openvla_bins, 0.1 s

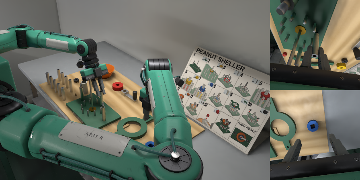R 66 114 881, -1 84 54, 62 43 -65, 70. L -154 13 1132, 26 94 20, 78 -33 53, 15. Camera 723, 1 -84 -54

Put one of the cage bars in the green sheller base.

128 128 128 128 128 128 162 128 129 129 128 128 128 27
